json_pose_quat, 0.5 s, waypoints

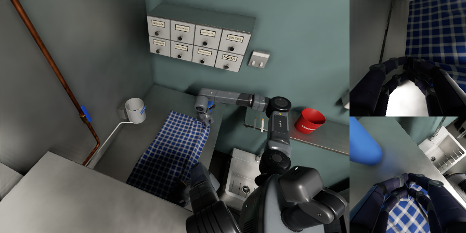R 420 -610 40, -21 -29 -93, -79 61 -1, 0, tips 22 -5 177, 22 8 178, -22 9 177, -22 -10 176. L 450 -28 46, 53 22 -82, 6 -97 -22, 0, tips 23 7 177, 22 -11 177, -22 -6 176, -22 6 176. Camera 364 235 1078, 22 -60 -77, -93 -36 1
{"right": {"position": [0.420, -0.610, 0.040], "rotation": [0.162, 0.433, -0.883, 0.086], "gripper": 0.000, "thumb": [0.022, -0.005, 0.177], "index": [0.022, 0.008, 0.178], "middle": [-0.022, 0.009, 0.177], "ring": [-0.022, -0.010, 0.176]}, "left": {"position": [0.450, -0.028, 0.046], "rotation": [0.113, -0.954, -0.001, -0.279], "gripper": 0.000, "thumb": [0.023, 0.007, 0.177], "index": [0.022, -0.011, 0.177], "middle": [-0.022, -0.006, 0.176], "ring": [-0.022, 0.006, 0.176]}}

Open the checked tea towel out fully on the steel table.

{"right": {"rotation": [0.162, 0.433, -0.883, 0.087], "thumb": [0.022, 0.022, 0.161], "index": [0.022, -0.032, 0.153], "middle": [-0.022, -0.027, 0.155], "ring": [-0.022, 0.027, 0.155]}, "left": {"rotation": [0.114, -0.954, -0.001, -0.279], "gripper": 0.043, "thumb": [0.022, 0.033, 0.176], "index": [0.022, -0.033, 0.176], "middle": [-0.022, -0.030, 0.176], "ring": [-0.022, 0.030, 0.176]}}
